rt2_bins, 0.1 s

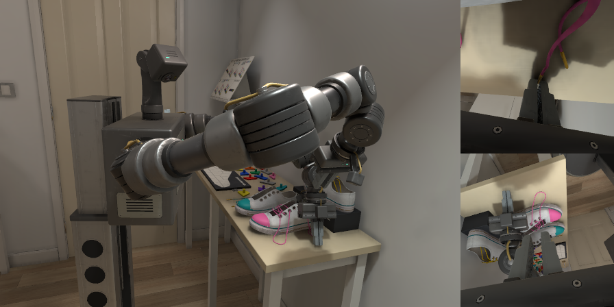R 511 -224 260, -12 56 -82, -98 -21 0, 12. L 575 -99 18, 2 -36 -93, 100 6 0, 2. Base. Camera 228 -906 507, 7 97 -25, 100 -6 4

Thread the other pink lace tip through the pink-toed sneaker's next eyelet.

0 128 128 128 128 128 128 227 128 128 128 128 128 128 226 128 128 128
